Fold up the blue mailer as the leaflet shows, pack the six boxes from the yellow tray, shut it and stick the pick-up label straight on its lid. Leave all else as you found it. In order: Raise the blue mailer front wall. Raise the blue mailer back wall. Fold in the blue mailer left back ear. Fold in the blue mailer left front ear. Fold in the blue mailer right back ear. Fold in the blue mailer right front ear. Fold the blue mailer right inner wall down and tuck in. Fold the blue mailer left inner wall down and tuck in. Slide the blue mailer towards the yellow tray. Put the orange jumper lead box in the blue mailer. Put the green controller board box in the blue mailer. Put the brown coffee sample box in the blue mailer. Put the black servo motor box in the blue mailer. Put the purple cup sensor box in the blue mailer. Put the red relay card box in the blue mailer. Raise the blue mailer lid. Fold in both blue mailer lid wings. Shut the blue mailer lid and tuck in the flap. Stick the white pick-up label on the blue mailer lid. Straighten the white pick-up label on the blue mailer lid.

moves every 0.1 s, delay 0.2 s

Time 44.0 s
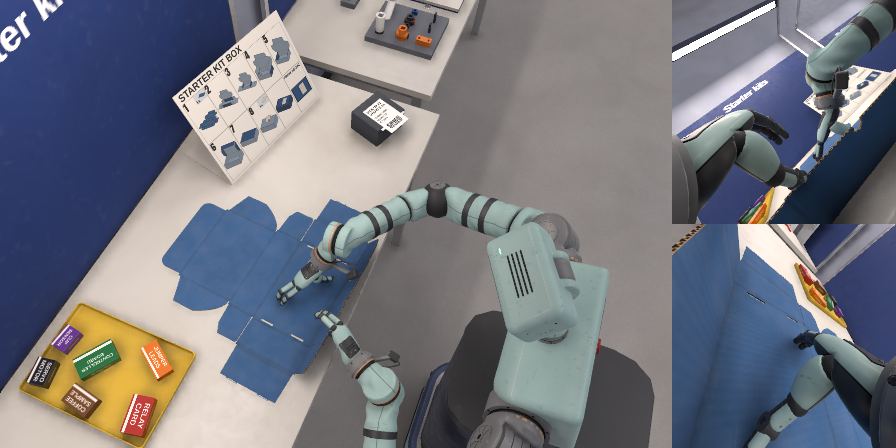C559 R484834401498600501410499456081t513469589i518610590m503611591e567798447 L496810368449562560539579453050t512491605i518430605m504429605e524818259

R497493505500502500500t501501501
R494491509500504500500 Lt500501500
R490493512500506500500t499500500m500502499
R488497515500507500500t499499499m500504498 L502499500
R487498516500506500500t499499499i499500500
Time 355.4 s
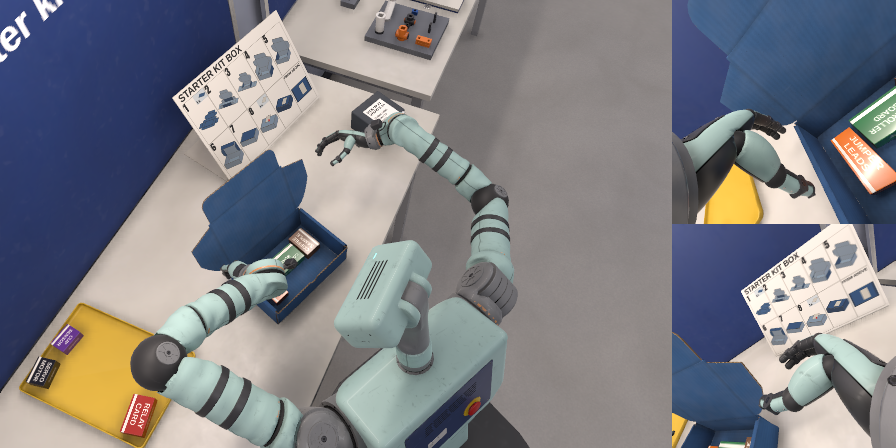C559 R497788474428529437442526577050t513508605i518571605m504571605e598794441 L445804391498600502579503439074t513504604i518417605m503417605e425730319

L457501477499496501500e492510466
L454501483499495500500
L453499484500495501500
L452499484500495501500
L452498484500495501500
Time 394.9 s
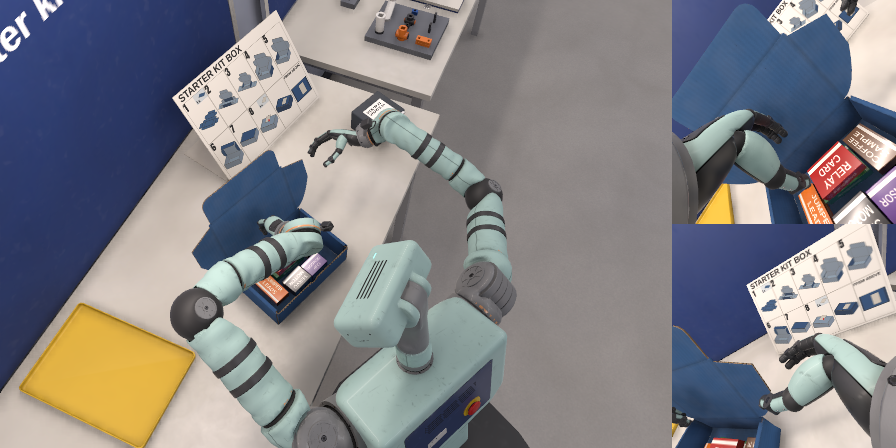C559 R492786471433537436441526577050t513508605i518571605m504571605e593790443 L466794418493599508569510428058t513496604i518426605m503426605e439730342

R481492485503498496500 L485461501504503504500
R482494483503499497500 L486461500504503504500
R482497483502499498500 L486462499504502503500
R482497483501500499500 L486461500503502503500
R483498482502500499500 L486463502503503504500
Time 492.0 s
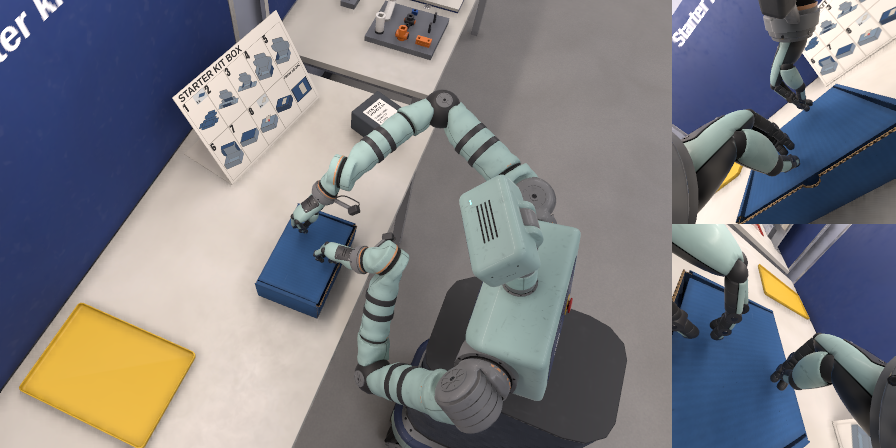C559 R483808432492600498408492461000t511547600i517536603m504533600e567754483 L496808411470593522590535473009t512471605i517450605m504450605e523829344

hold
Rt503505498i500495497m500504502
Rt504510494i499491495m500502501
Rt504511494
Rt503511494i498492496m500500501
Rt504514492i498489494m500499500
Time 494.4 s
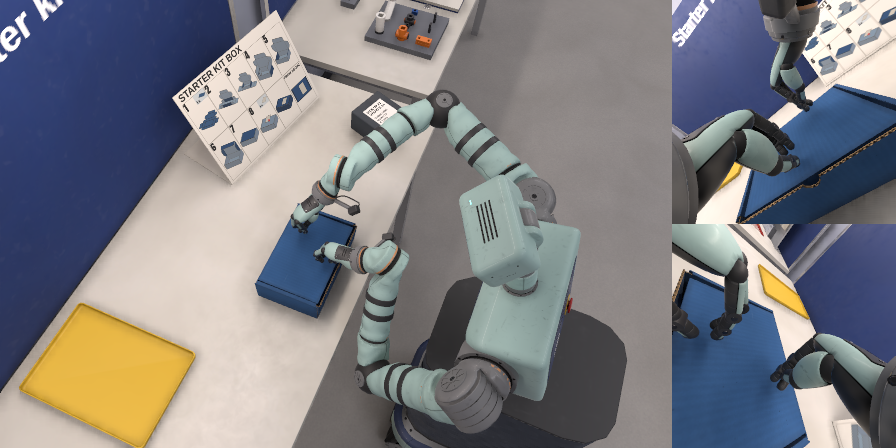C559 R483808432492600498408492461000t511548600i518537604m504533600e567754483 L496808411470593522590535473009t512471605i517450605m504450605e523829344

Rt501488504
Rt503503498i499494497m500503502
Rt502499500i499496498m500505503
Rt503504498i499493497m500504502
Rt503511494i498491495m500501500
Ri498490495m500501501
Rt502496502i499500500m499506504
Rt504511494i498491495m500501501
Rt504509495i499491495m500502501
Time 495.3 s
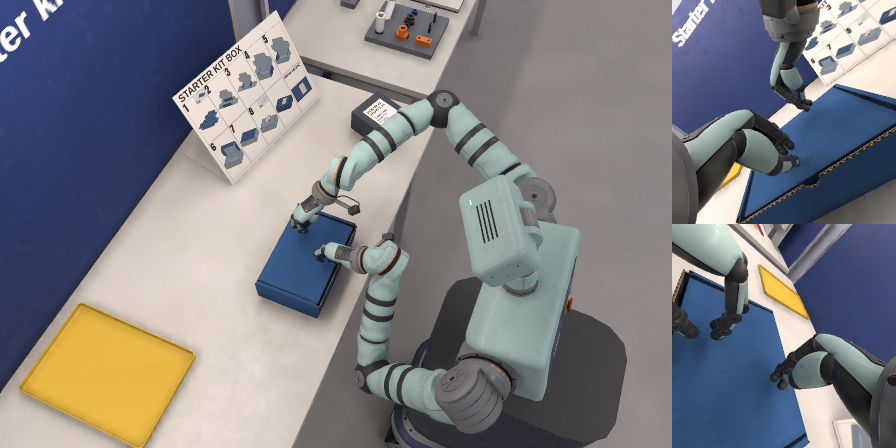C559 R483808432492600498408492461000t511549600i517536603m504534600e567754483 L496808411470593522590535473009t512471605i517450605m504450605e523829344

Rt503507496i499492496m500502502
Rt504508495i499492496m500501501
Rt504511494i499491495m500501501
Rt505512493i500491495m500501501
Rt505512493i499490495
Rt504511494i499491495
Rt504510494i499491495m500501501
Rt502496502i499500500m499506504
Rt504508496i499493496m500502501
Rt504510495i499491495m500501501
Rt504506497i499492496m500502502
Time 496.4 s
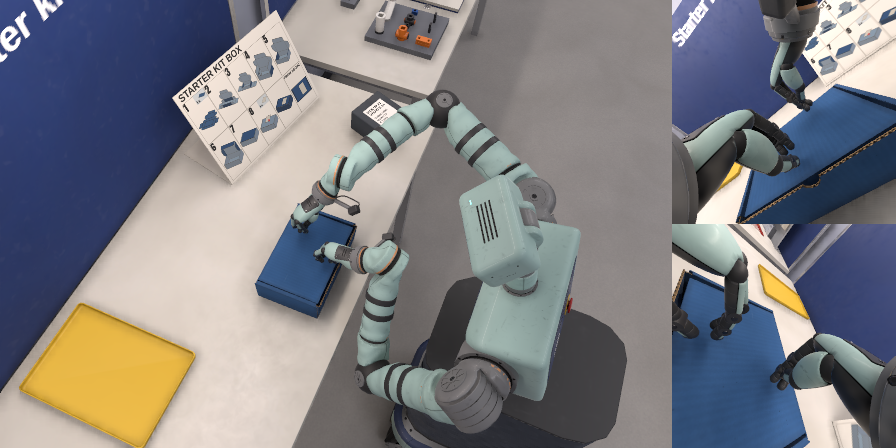C559 R483808432492600498408492461000t511549599i517537603m504533600e567754483 L496808411470593522590535473009t512471605i517450605m504450605e523829344

Rt504509495i499492496
Rt504507497i499494497
Rt502491504i500503501m499507504
Rt503501499i499496498m500504502
hold
Rt503506497i499492496m500502502
Rt504513493i499488494m500500501
Rt505514492i499488493
Rt504508496i500493496m500502501
Rt503499501i500498499m500505503
Rt504506497i499495497m500503501
Rt504508495i499492496m500502501
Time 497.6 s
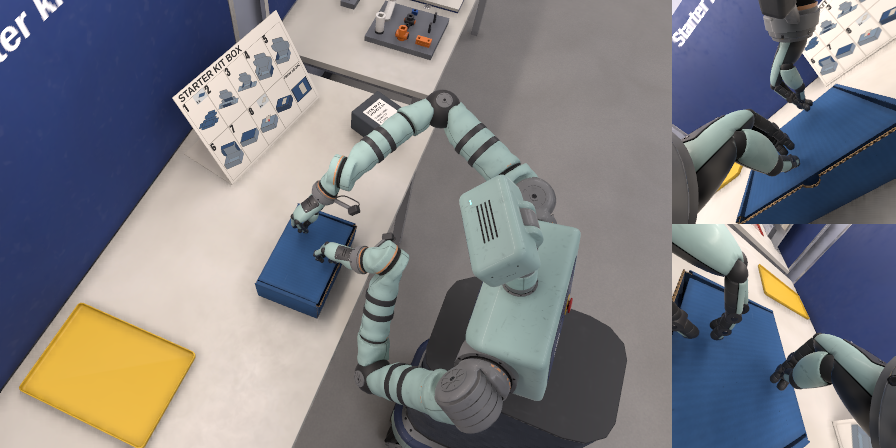C559 R483808432492600498408492461000t511549599i517535602m504533600e567754483 L496808411470593522590535473009t512471605i517450605m504450605e523829344

Rt503507496i499493496
Rt501494503i499502501m500505504
Rt504511493i498490494m500499500
Rt504511494m500500501
Rt504508495i499491495m500501501
Rt504508495
Rt504508496
Rt504510494i499491495m500500501
hold
Rt504507496i499493497m500501501
Rt503505497i499494497m500502501
Rt503503498i499495497
Rt502491505i500502501m499507504
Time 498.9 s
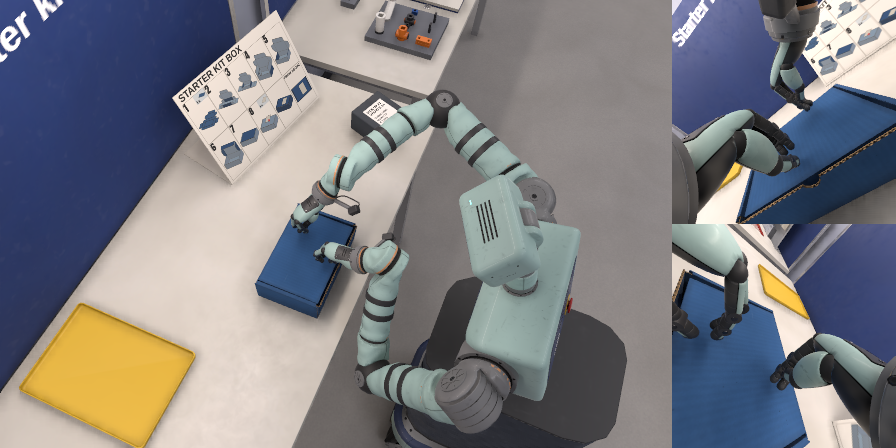C559 R483808432492600498408492461000t511551599i517535603m504533601e567754483 L496808411470593522590535473009t512471605i517450605m504450605e523829344

Rt502496502i499499499m500505503
Rt502496502m500506503
Rt501488504i499503501m499508504
Rt503509495i498491495m500501500
Rt504513492i498487493m500499500
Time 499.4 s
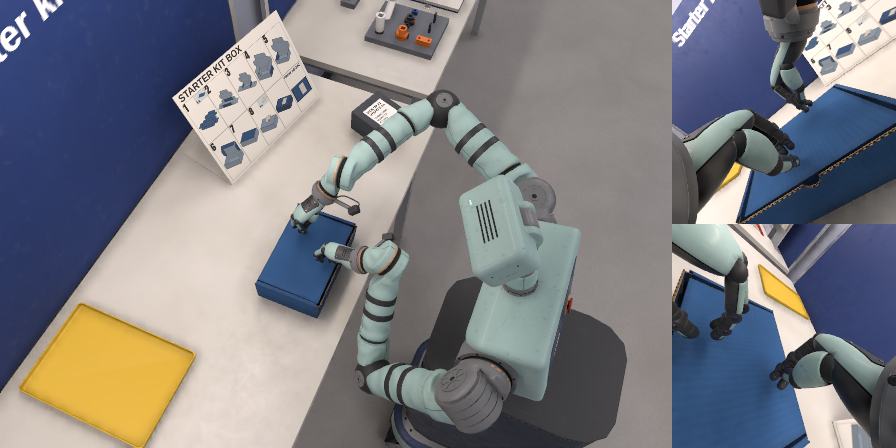C559 R483808432492600498408492461000t512549600i518537603m504534601e567754483 L496808411470593522590535473009t512471605i517450605m504450605e523829344

Rt504513493
Rt504511494i498490495m500500501
Rt504507496i499493496m500501501
Rt503502499i499496498m500503502
Rt502487505i500505502m499508504
Rt503505497i499493496m500502501
Rt504508496i500490495m500501501
Rt504509495i499489494
Rt504510494
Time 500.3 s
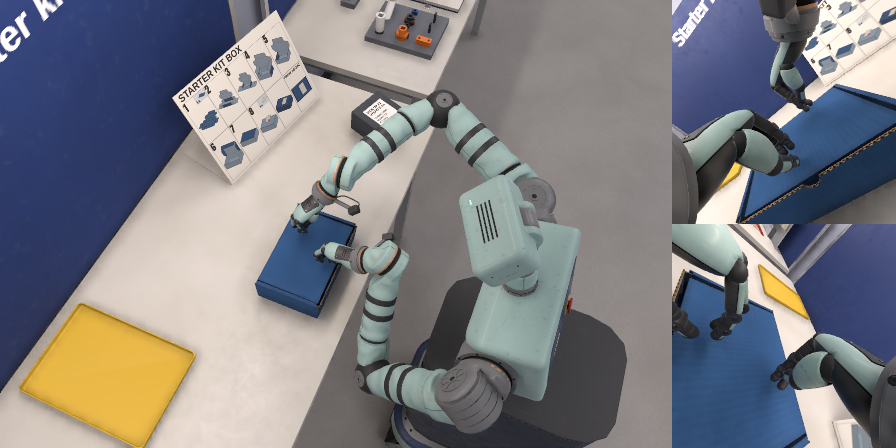C559 R483808432492600498408492461000t511550599i517535603m504533600e567754483 L496808411470593522590535473009t512471605i517450605m504450605e523829344

Rt504507496i499492496m500501501
Rt504508496i499492496
hold
Rt502495503i500499500m500505503
Rt502492504i500501501m499506504
Rt502490505i500502501m499507504
Rt502489504i500502500
Rt502488505i500503501m499508504
hold
Rt502494503i499499500m500506504
Rt502493503
Rt502494503
Rt503499500i499496498m500504502
Rt503501499i499495497
Rt503503499i499494497m500503502
Rt504512493i499489494m500500501
Rt505513492i500491495m500499500
Rt505511494i500493497m500501501
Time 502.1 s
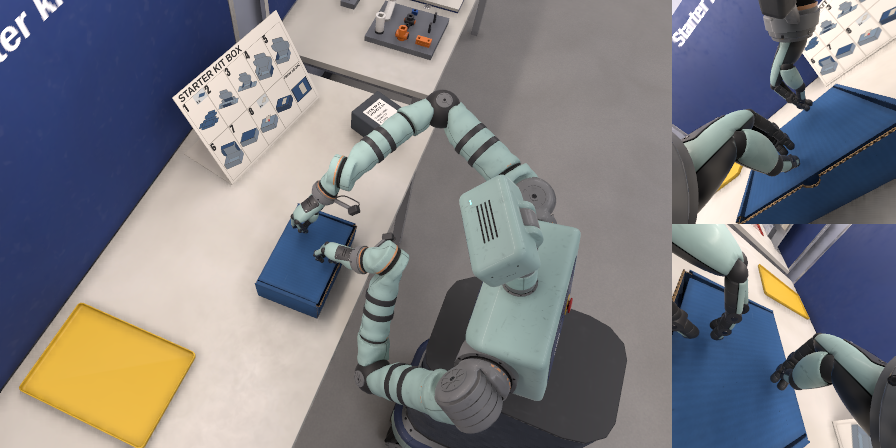C559 R483808432492600498408492461000t511549599i516535602m504533600e567754483 L496808411470593522590535473009t512471605i517450605m504450605e523829344

Rt502493503i501510504m499508504
Rt500469508i501532506m499531508
Rt498447507i503549502m498549507
Rt499446507i501544501m497554506
Rt499450505i501535498m498550506
Rt502474496i499514496m501519497
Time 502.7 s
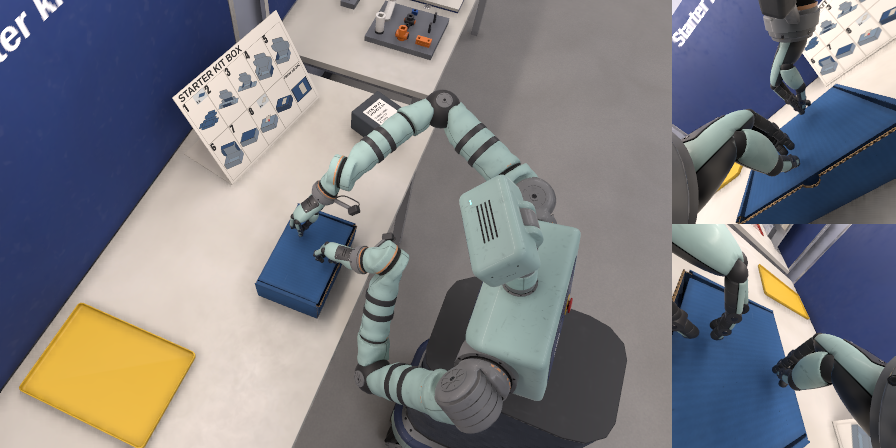C559 R483808432492600498408492461016t512530606i519564609m503554607e567754483 L496808411470593522590535473009t512471605i517450605m504450605e523829344

Rt502486497i499508498m502507498
hold
hold
hold
Rm500501500
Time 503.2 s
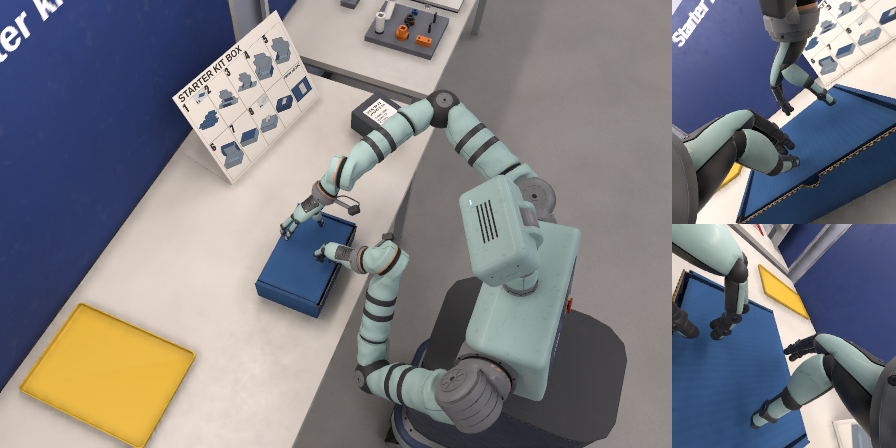C559 R483808432492600498408492461081t512490603i518589604m503589605e567754483 L496808411470593522590535473009t512471605i517450605m504450605e523829344

R503495501500501501500t500509501i500491501m500496500 L500495497500502500500
R507489506501503503500t500512501i500486501m500490500 L497490493500505500500
R511483512501505505500t500513501i500485501m500489500 L493485489499508500500
R516478519501507508500t500512500i500488500m500489500 L489481486499510501500e480490486
R521478524502509510500t500512500i500488500m500488500 L486483486499513501500e472486477
R525483527502510510500t500512500i500494500m500488500 L484490489498514500500
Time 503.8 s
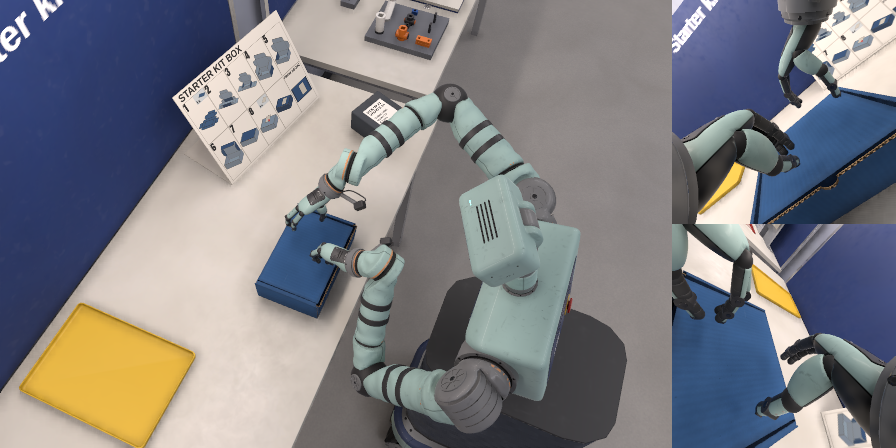C559 R486803436486599499407486466063t512502605i518575605m504580605e571752485 L494804408472593524587535464009t512471605i517450605m504450605e521828343

R529490528502511511500t500505500i500495500m500489500 L482495492498515500500
R531497528503511512500t500504500i500497500m500495500 L482497493498515500500
R532500527503512512500t500501500m500499500 L482497493499515500500e482487469
R531501527502512512500t501511498i500492499m500497499 L483497494499515500500
R531501527502511512500t501500500i500499500m500499500 L483497493499515501500e487486473
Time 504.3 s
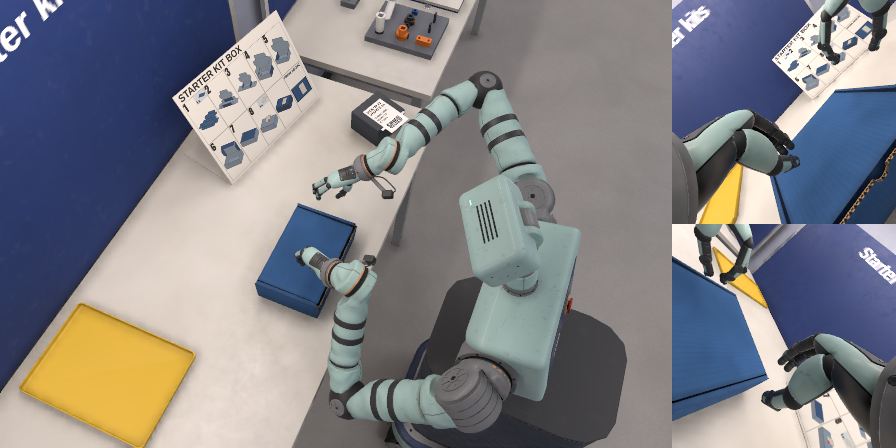C559 R501797451465593509407466484040t512513605i518565605m504565606e593751495 L484801403479594527573534441009t512471605i517450605m504450605e508822329

R532502528502511512500t501508499i500494499m500495499 L483497494499515501500
R533503528502512512500t500497500i500503500m500499500 L482497494498515500500
R532502528503512512500t500498500 L482497494498515500500
R527501525503510510500 L485496494499513500500
R518501517502507507500m500501500 L491497495500508500500
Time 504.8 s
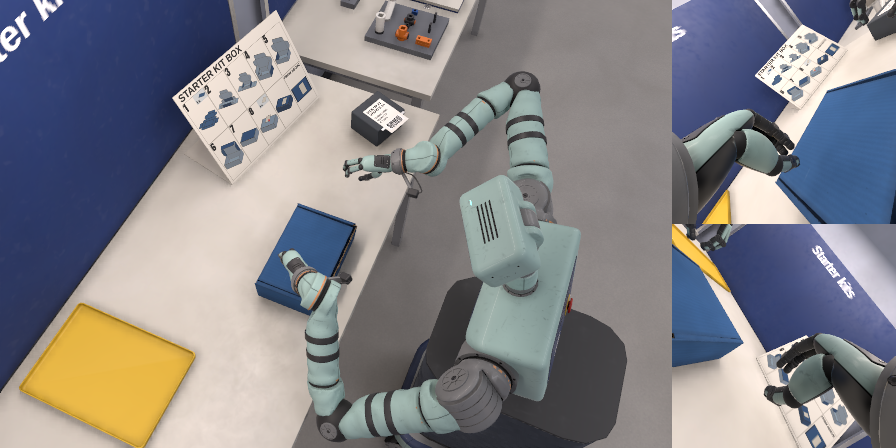C559 R518799467447582522416445503031t513518604i518561605m504562605e617754498 L475800401486595528552531421009t512471605i517450605m504450605e501815316

R512501511501505505500 L494498497500505500500
R510501509501504504500e509506500 L495499498500504500500
R510501509501504504500e511512500 L496499497500504500500
R512501509501504504500e512510499 L497498497500504501500
R515503512501506506500e512507498 L496499498499504501500
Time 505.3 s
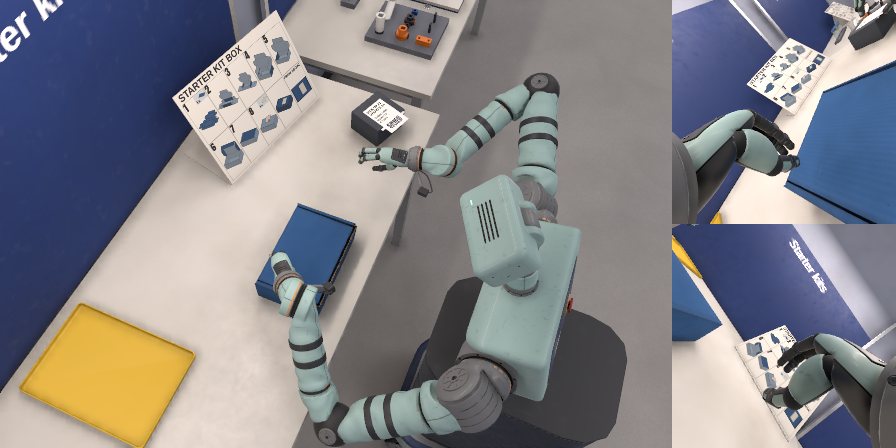C559 R526800476441574531424435510035t513516604i518563605m504563605e629754496 L470799399490595530541531414009t512471605i517450605m504450605e500812313

R520505518501508508500e513503497 L496497498499504500500
R525510522502510510500 L496498497500503500500
R529512524503511511500
R530514526502512512500 L500499499500501500500
R530514528502512512500
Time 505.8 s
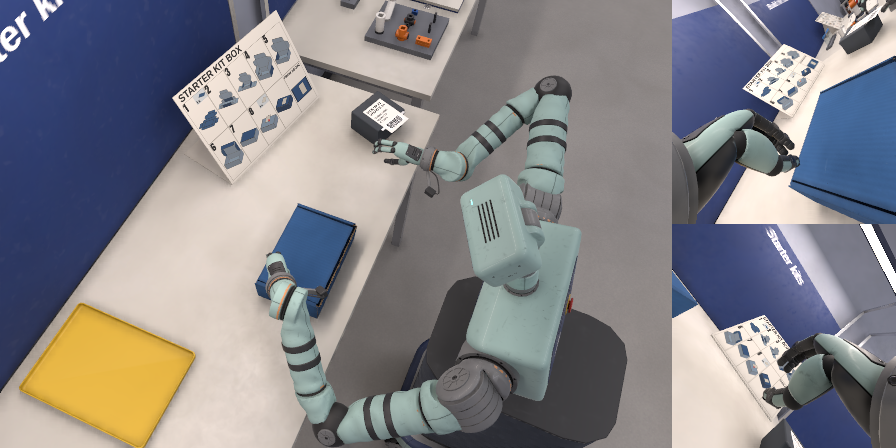C559 R536803485435564541437425518035t513516604i518564605m504563605e636755494 L467799398492595530534531411009t512471605i517450605m504450605e499811313

R530515528502512512500
R531514528503513512500
R530514529503513512500
R524513531502510510500
R516512530501508507500
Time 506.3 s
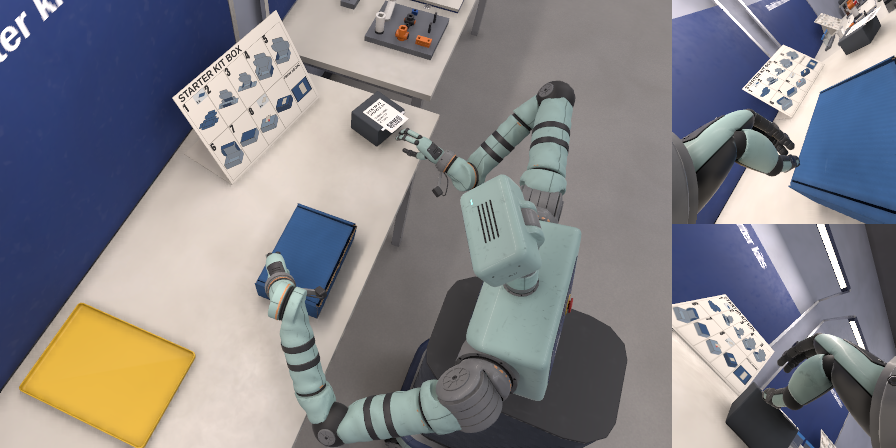C559 R552811501433546558461411526035t513516604i518564605m504563605e639759494 L467799398492595530534530411009t512471605i517450605m504450605e499811313

R509509523501506504500
R506505515501504502500
R503501507500502501500
hold
hold
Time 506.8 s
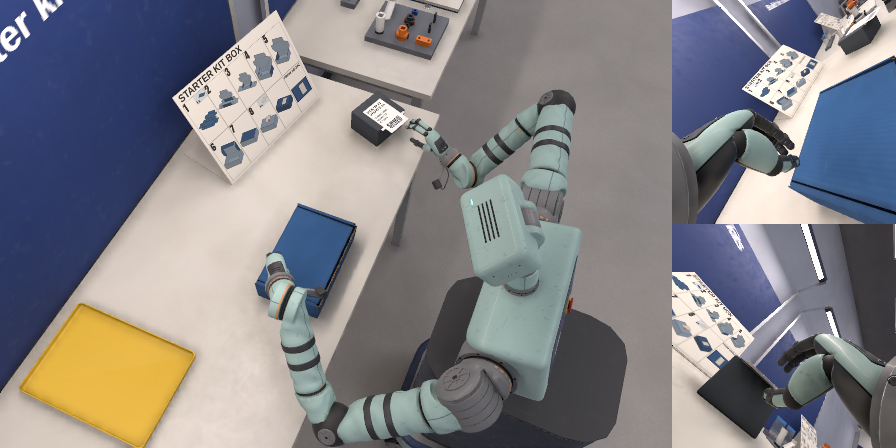C559 R558816514435538566473408527035t513516604i518564605m504563605e643767494 L467799398492595529534530411009t512471605i517450605m504450605e499811313

hold
hold
R498499502t500503500i500498500m500497500e497502501
R494498505t500504500i500496500m500495500
R490497508
R488497510t499504500i500496500m500495500
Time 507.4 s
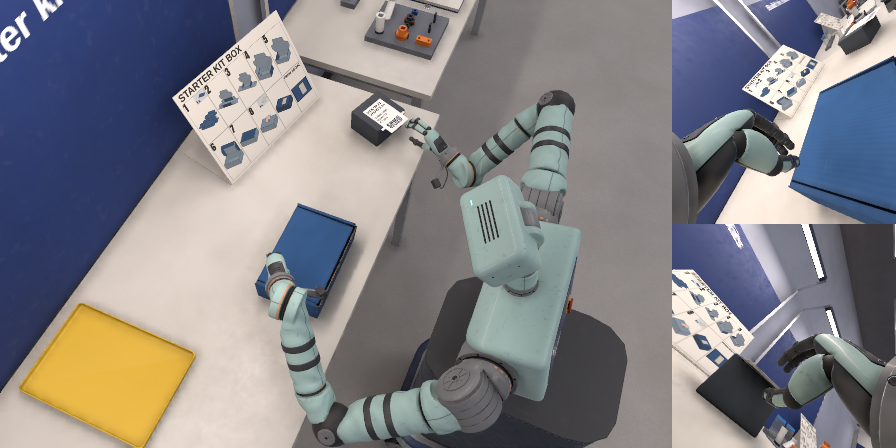C559 R557817515435538566474408528033t513517604i518563605m504562605e642767494 L467799398492595529534530411009t512471605i517450605m504450605e499811313

R487498511i500496500m500497500
R487497512t500505499
R490498509t500500501i500499500
R494498505t501504500i500498500m500498500
R498498501t501512497i499492498m500495499
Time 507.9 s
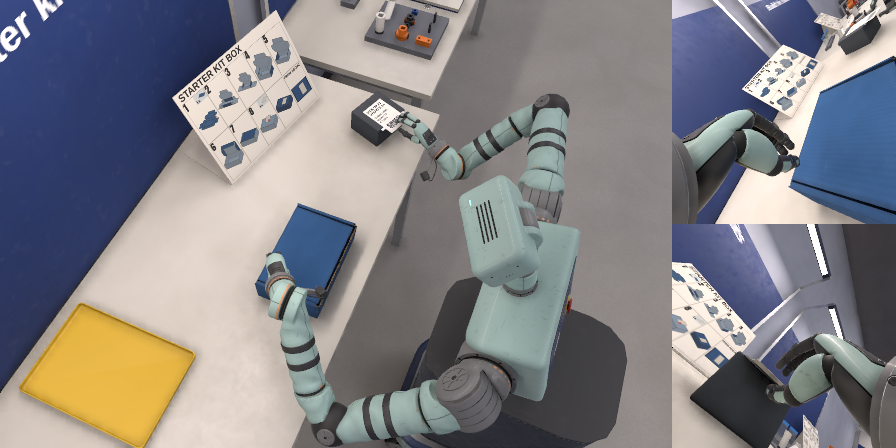C559 R550816522435538566474408528022t513522604i518557605m504557605e640771495 L467799398492595529534530411009t512471605i517450605m504450605e498811313

Rt500503499i500499500m500499500
Rt500497501i500502501m500502501
Rt499493502m500503501
hold
hold
